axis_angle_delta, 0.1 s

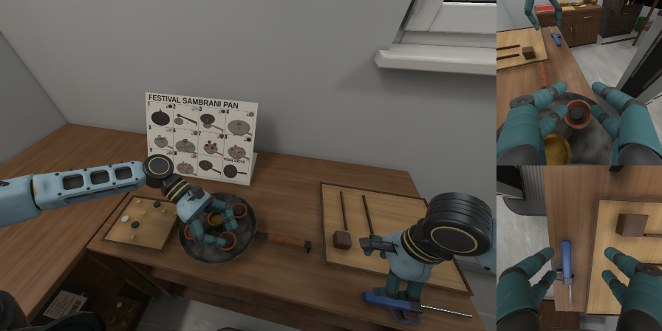R 334 -247 105, 0 0 -100, 100 4 0, 66, tips 19 -41 132, 19 41 131, -19 41 131, -19 -41 131. L 337 120 127, -31 -81 -50, -93 36 0, 32, tips 19 24 131, 19 -24 131, -19 -24 131, -19 24 131. Base. Head 12 45. Camera 133 16 584, 69 15 -71, 21 -98 0

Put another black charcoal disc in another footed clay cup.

right position: 0.0 0.0 0.0; gripper: 6.6; thumb: 0.0 0.0 0.0; index: 0.0 0.0 0.0; middle: 0.0 0.1 0.0; ring: 0.0 -0.1 0.0
left position: 0.3 4.4 1.2; rotation: 0.00 0.01 1.00 4.5; gripper: 3.1; thumb: 0.0 0.0 0.0; index: 0.0 0.0 0.0; middle: 0.0 0.0 0.0; ring: 0.0 0.0 0.0
base: 0.0 0.0 0.0
